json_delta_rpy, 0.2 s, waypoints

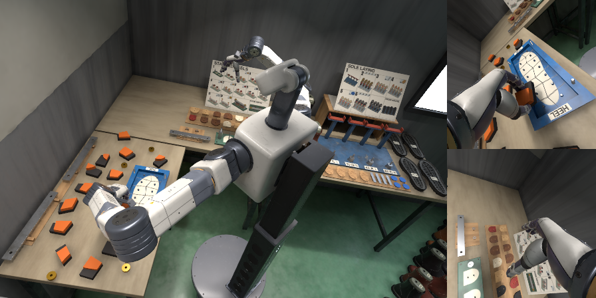R 538 -317 377, 0 0 -100, 100 0 0, 96, tips 15 -12 123, 21 106 124, 4 106 125, -13 107 122, -28 104 102. L 351 437 99, 1 0 -100, -59 81 0, 32, tips 15 -20 124, 24 -65 125, 7 -69 125, -10 -42 56, -22 -42 51. Camera -276 712 1066, 43 -59 -68, -70 -70 16

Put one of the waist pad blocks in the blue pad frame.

{"left": {"position": {"x": -1.6, "y": -11.5, "z": 0.0}, "rotation": {"roll": -0.1, "pitch": 0.2, "yaw": -9.9}, "grip": 0.18, "thumb": {"thumb_x": 0.9, "thumb_y": -17.8, "thumb_z": -4.0}, "index": {"index_x": -1.2, "index_y": 8.7, "index_z": -2.6}, "middle": {"middle_x": -0.4, "middle_y": 7.7, "middle_z": -2.7}, "ring": {"ring_x": -0.2, "ring_y": 0.0, "ring_z": -0.1}, "little": {"little_x": 0.4, "little_y": 0.0, "little_z": -0.1}}}
